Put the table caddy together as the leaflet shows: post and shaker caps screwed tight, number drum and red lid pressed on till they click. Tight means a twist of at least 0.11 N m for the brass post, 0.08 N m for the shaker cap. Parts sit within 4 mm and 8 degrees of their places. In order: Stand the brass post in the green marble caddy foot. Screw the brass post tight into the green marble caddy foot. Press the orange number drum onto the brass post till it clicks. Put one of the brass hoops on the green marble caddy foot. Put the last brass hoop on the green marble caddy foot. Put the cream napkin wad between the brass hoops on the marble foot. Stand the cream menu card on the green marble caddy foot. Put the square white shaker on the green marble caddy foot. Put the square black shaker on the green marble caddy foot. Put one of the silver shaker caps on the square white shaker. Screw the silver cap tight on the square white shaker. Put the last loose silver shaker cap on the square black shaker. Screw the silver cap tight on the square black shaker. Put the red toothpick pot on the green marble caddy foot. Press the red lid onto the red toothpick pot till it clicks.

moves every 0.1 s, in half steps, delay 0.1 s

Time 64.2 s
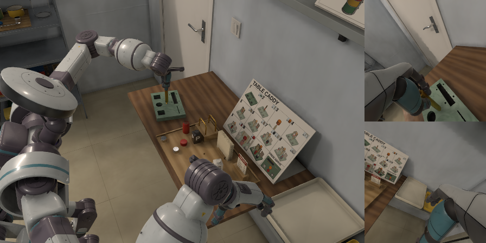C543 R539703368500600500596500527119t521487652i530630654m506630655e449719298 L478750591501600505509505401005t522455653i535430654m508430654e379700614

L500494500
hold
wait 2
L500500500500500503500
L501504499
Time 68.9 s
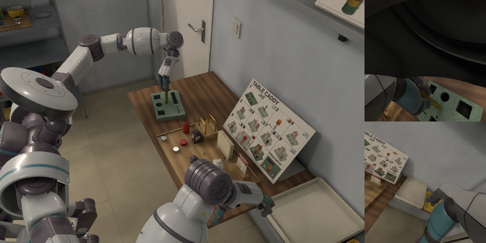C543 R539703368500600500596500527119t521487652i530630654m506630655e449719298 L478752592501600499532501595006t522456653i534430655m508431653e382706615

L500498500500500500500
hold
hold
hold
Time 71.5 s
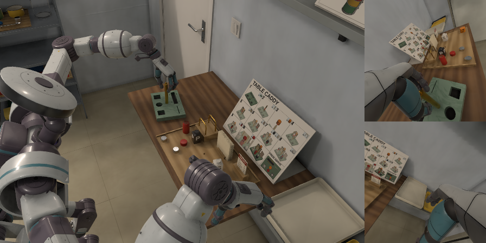C543 R539703368500600500596500527119t521487652i530630654m506630655e449719298 L477753592499600500406499534030t522467653i534417655m509417655e343711618

L499498499500424497500
L500500497501424499500
Re501500499 L501500496501422499500e508490500
L501500496501420499500
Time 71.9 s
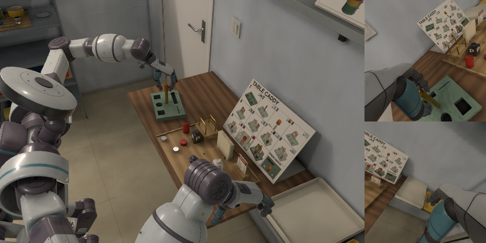C543 R539703368500600500596500527119t521487652i530630654m506630655e449718298 L477753591499600499402499480030t522467653i534417655m509417655e342711618

L501496499501410499500
L503494497503406500500
L503500497504404501500
L506498497504400501500e607462493
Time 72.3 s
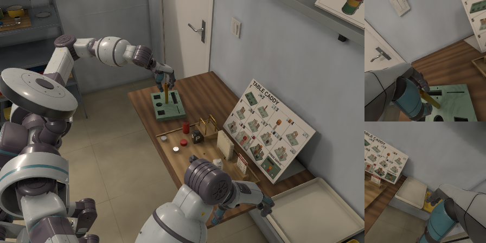C543 R539703368500600500596500527119t521487652i530630654m506630655e449718298 L477753591501600498437499422030t522467653i534417655m509417655e354707618

Re501504501 L504500499503398503500
L503498497503408503500
L501500499503424503500e590480482
L503498500503448503500
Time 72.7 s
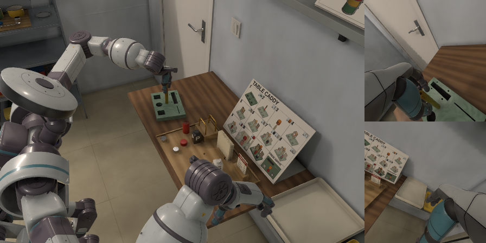C543 R539704368500600500596500527119t521487652i530630654m506630655e449719298 L478753591502600499499499400030t522467653i534417655m509417655e374701616

L500498500503476503500
hold
L500500500
hold
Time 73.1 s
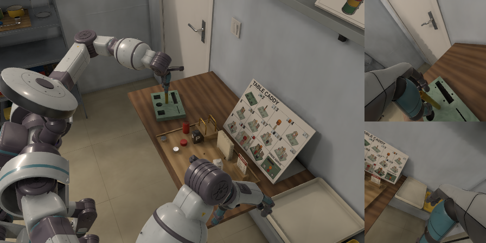C543 R539703368500600500596500527119t521487652i530630654m506630655e449719298 L478752591501600500509500400030t522467653i534417655m509417655e378700615

Lt500497500i500504500m500504500
L499500501499502501500t500495500i500506500m500505500
Li500506500m500505500
L499498501500502500500t500496501i500506500m500505500
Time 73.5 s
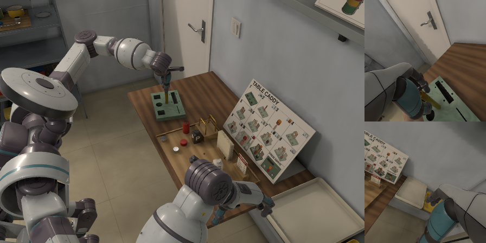C543 R539703368500600500596500527119t521487652i530630654m506630655e449719298 L478753591500600500509500400021t522463653i534422655m509422655e378700615

L500500500500504500500t500497501i500506500m500505500
L500500500500504500500t500496500i500506500m500506500
L500500500500504500500t500494500i500506500m500506500
L500500500500504500500t500494500i499501500m500506500
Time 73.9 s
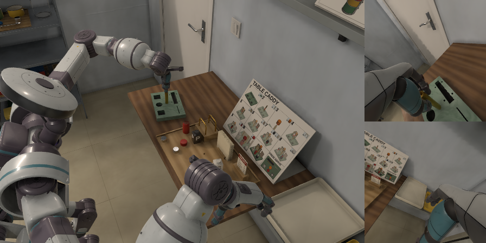C543 R539703368500600500596500527119t521487652i530630654m506630655e449719298 L478753591500600500506500400011t522459654i534428656m509429655e377701615

L500502500500508500500t500499499i499500499m500506499
L499502499500514500500t500494498i499506498m500502498
L499502499500528500500t501488496i499510497m499504497
L499502499500548500500t501484495i498511497m499505497
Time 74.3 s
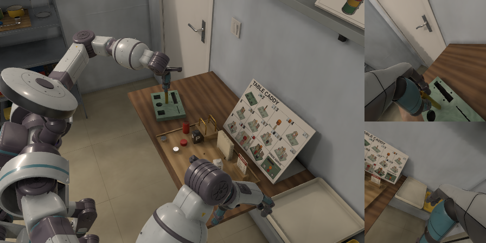C543 R539703368500600500596500527119t521487652i530630654m506630655e449719298 L478753591500600500494500400008t522458653i534429655m509430654e374701616

L497500500500568500500t501484495m499507497e427514512
L497500500499586499500t501483495i498510497
L497500500499596499500t501482494i498511496m500507496
L497500500499598499500
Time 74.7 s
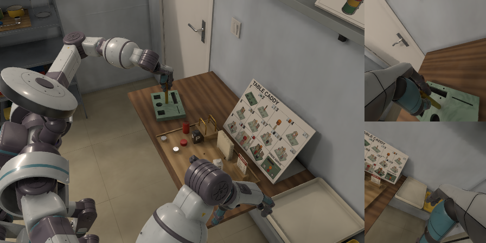C543 R539703368500600500596500527119t521487652i530630654m506630655e449719298 L478753591499600501439500421006t522456653i535430655m508431654e357706618

L499500501497594497500
L499500501497588497500e426520498
L499498501497584497500
L499498501497580497500
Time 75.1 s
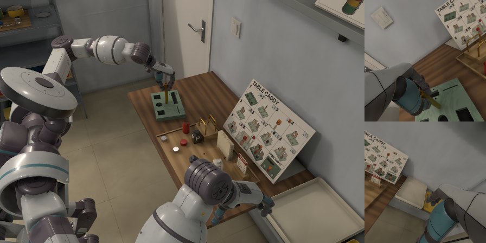C543 R539703368500600500596500527119t521487652i530630654m506630655e449718298 L477753591499600501403499475006t521456653i535430655m509430654e343710618

L499498501497578497500
L500498500497578500500
L500498500497578500500
Re501500499 L500500500497576500500e530488501
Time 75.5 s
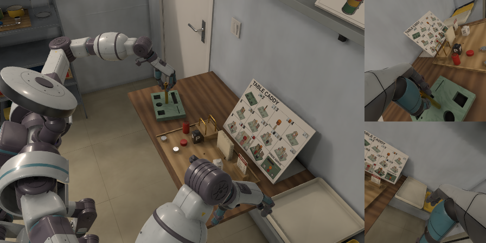C543 R539703368500600500596500527119t521487652i530630654m506630655e449718298 L478753591500600501405500533006t521456653i535430655m509430654e343711618

L500500500499578501500
L500498500499588501500
L503500500499592501500t503484495i497512496m500509497
L500500500500594503500
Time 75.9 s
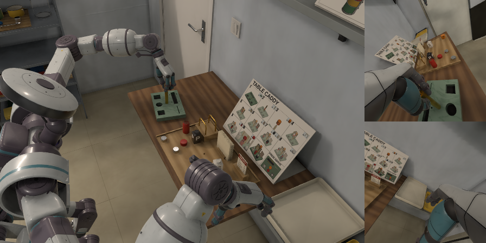C543 R539703368500600500596500527119t521487652i530630654m506630655e449718298 L478753592501600500442500581006t521456653i535430655m509430654e355709618

L499500499501598501500e600484492
Re503504503 L499500499500600503500
L499500499500592503500
L499500499501576504500
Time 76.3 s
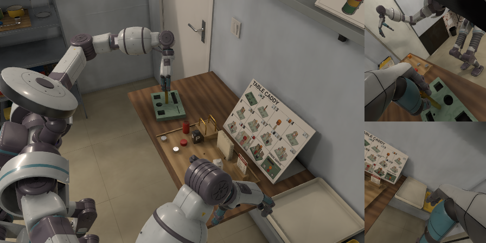C543 R539704368500600500596500527119t521487652i530630654m506630655e449719298 L478753591501600499509501600006t521457653i535431655m509431654e375706616

L497500500503550503500
L497500500503522503500
Lt503482494m499507497
hold
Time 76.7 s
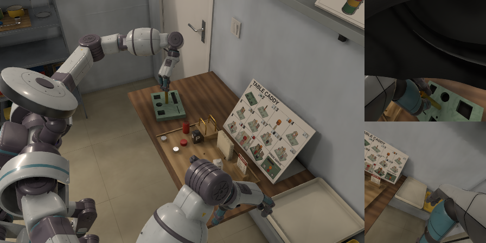C543 R539703368500600500596500527119t521487652i530630654m506630655e449719298 L478753591500600499532501595006t521457653i535431655m509431654e382706614

hold
L500500500500500500500
hold
hold
hold
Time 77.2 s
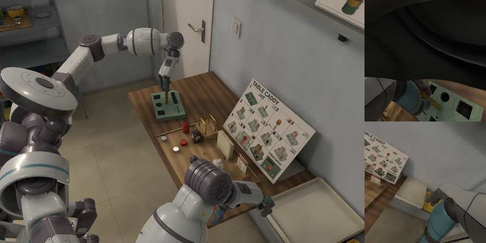C543 R539703368500600500596500527119t521487652i530630654m506630655e449719298 L478753591500600499532501595006t521457653i535431655m509431654e382706614

L500500500500500500500
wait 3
Lt503487496i497508497m500505498
L497500500501498501500t501496499i499502499m500501499
L497500500503496500500t500501500i500499500m500499500
L496502501503494500500
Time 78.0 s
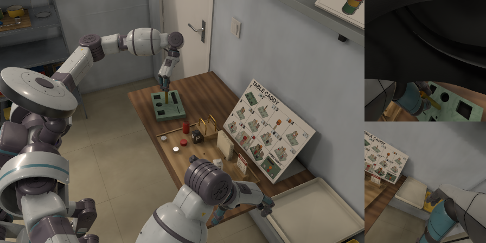C543 R539703368500600500596500527119t521487652i530630654m506630655e449719298 L478753591500600500531500595008t521458653i535430655m509431654e382706614

L496502501501494501500i500499500m500499500
L499502501499490501500t500501500i500499500m500499500
L499502501500482500500t500503500i500496500m500496500
L497500503500462500500t501507499i500491499m500491500
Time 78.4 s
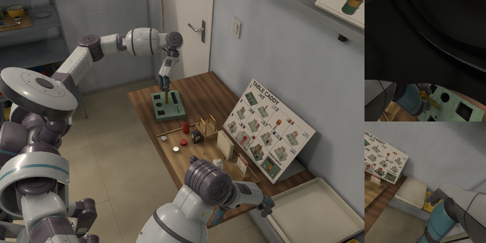C543 R539703368500600500596500527119t521487652i530630654m506630655e449719298 L478753591500600500523500597012t521460653i535428655m509428654e380707615

L496500501500442500500t501509500i499488499m500486500
L496500501500420500500t501506500i499492500m500490500e415506515
L497500500500406497500t500502500m500496500
L499498499500400497500t500499500m500501500
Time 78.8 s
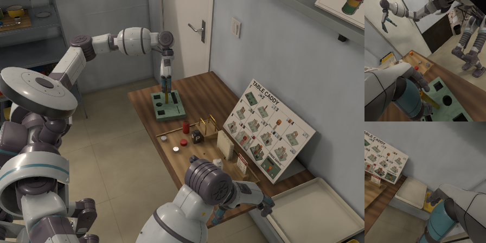C543 R539703368500600500596500527119t521487652i530630654m506630655e449719298 L478753592499600501468499595031t521468653i534417655m509416654e364708618

L499498499499400496500
Re499500499 L499498499499408496500e412506501
L499498499499416496500
L500498497500420497500
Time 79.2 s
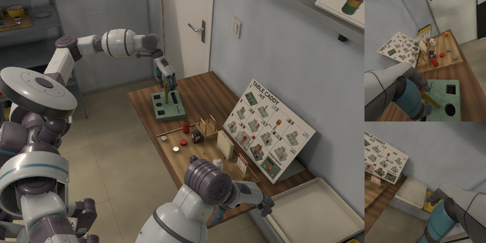C543 R539703368500600500596500527119t521487652i530630654m506630655e449719298 L477753591498600500415499553029t522467653i534417655m509417654e347710618

L499500499500420497500
L500498497501422496500
L499498499501422496500
L500498497501422499500
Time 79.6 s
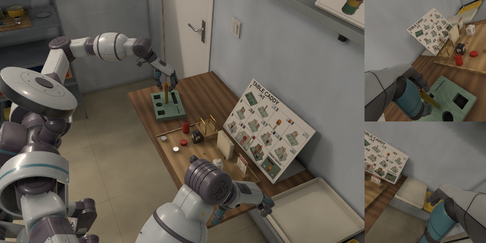C543 R539703368500600500596500527119t521487652i530630654m506630655e449719298 L477753591499600499400499498029t522467653i534417655m509417654e341711618

L501500499501420499500
Re499500499 L501500499503418500500e538482501
L501498499503412500500
L503496497503406500500
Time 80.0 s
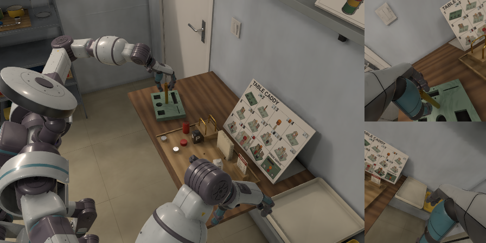C543 R539703368500600500596500527119t521487652i530630654m506630655e449719298 L477753591500600499420499440029t521467653i534417655m509417654e348709618

Re499500499 L503500497503402500500e599466496
L504500499503400503500
L504498499503402503500
L503500497503416503500e597478483
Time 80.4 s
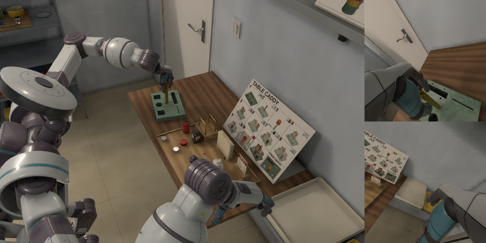C543 R539703368500600500596500527119t521487652i530630654m506630655e449718298 L478753591501600498480499402029t521467653i534417655m509417654e368703617

L503498500504436504500
L500498500504464504500
hold
hold
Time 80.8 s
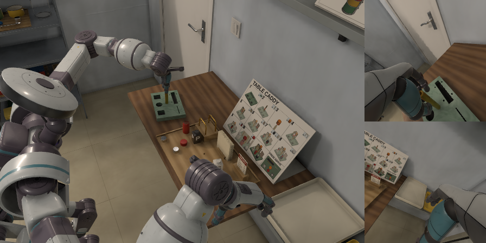C543 R539703368500600500596500527119t521487652i530630654m506630655e450719298 L478753591500600500510500400029t521467653i534417655m509417654e378701615

hold
L503500500500502500500t500498500i500503500m500502500
Lt500495500i500506500m500504500
L500500500499502501500i500506500m500504500
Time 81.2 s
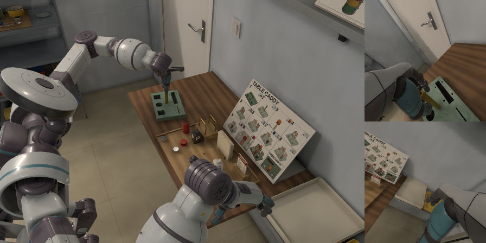C543 R539703368500600500596500527119t521487652i530630654m506630655e449719298 L478753591500600500509500400025t522465653i534420655m509419654e378701615

L499500501500504500500t500496500i500506500m500504500
L499500501500504500500t500496500i500506500m500504500
L497500500500504500500t500496500i500506499m500504500
L500500500500504500500t500496500i500507499m500505500
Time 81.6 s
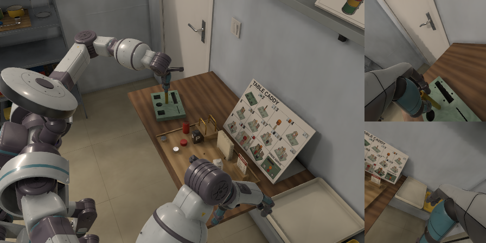C543 R539703368500600500596500527119t521487652i530630654m506630655e449719298 L478753591500600500506500400013t522459653i534427655m509425654e377701615

L501500499500506500500t500496500i500502500m500505500
L500500500500510500500t500501500m501505500
L497500500500520500500m500505500
L497500500500538500500t500495499i499504499m500501499e459502508
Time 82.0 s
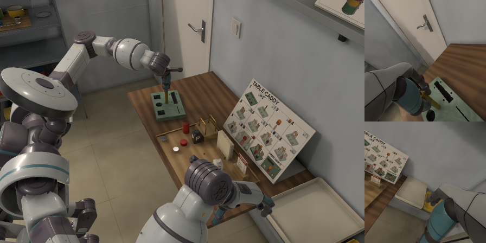C543 R539703368500600500596500527119t521487652i530630654m506630655e449719298 L478753591500600500497500400011t522460653i534428655m509429655e375702616

L499500499499558499500t501487497i498508498m499503498
L499500499499578499500t501481494i498510496m500505496
L499500501499592499500i498511496m500507496e400526511
L497500503499596499500t502483495i498512496m500508497
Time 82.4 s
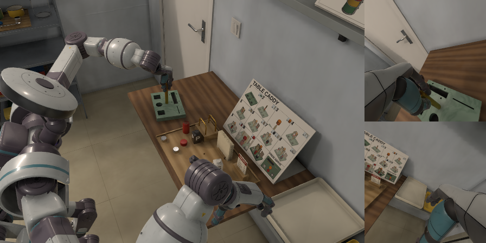C543 R539703368500600500596500527119t521487652i530630654m506630655e449719298 L478753591499600501446500416006t521456653i534429655m509430654e359705618

L497500500499596499500
L499500501497592497500
L499500501497586497500m499508496
L499500501497582497500
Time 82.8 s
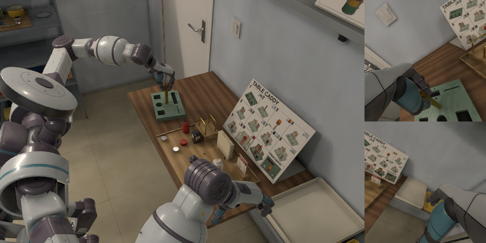C543 R539703368500600500596500527119t521487652i530630654m506630655e449719298 L477753591499600501405499468005t522455653i535430655m509430654e344710618

L499500501496580499500
L501500501497578500500
Re499500499 L501500501497576500500e510494501
L501500501497576500500
